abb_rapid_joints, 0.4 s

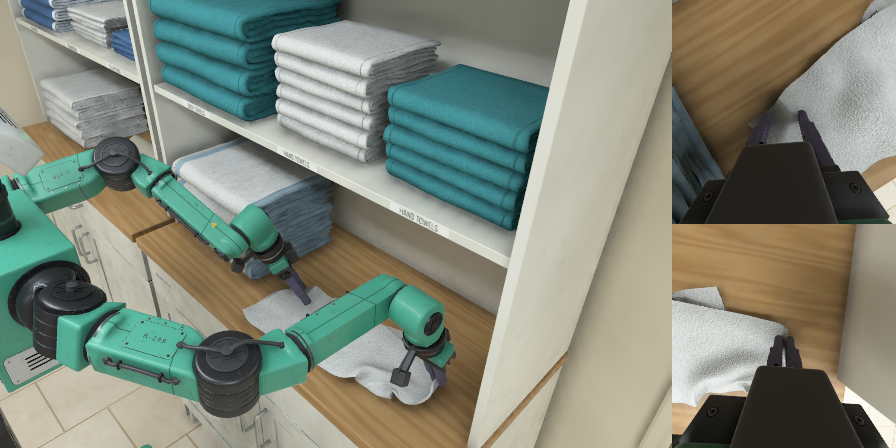R joints 73 67 -70 65 82 -69 -5, 557 -526 39, 37 -2 -93, 3 -100 4, 4. L joints 104 -9 -121 75 88 -47 62, 546 -154 22, 39 -21 -90, -47 -88 0, 40. Torso joints 680. Camera -37 -865 810, 58 60 -55, 72 -69 0
T_ROB_R: MoveAbsJ [72.7,66.6,-70.1,64.5,81.9,-68.6,-5.4], vmax, fine, tool0;
T_ROB_R: g_MoveTo 4.0;
T_ROB_L: MoveAbsJ [104.0,-9.2,-121.3,75.3,88.4,-47.1,61.5], vmax, fine, tool0;
T_ROB_L: g_MoveTo 40.5;
Set_torso [679.6];

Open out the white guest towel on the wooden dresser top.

T_ROB_R: MoveAbsJ [72.8,66.4,-70.1,64.2,81.9,-68.7,-5.4], vmax, fine, tool0;
T_ROB_R: g_MoveTo 6.2;
T_ROB_L: MoveAbsJ [103.2,-10.2,-120.5,74.2,88.2,-47.7,61.6], vmax, fine, tool0;
T_ROB_L: g_MoveTo 20.6;
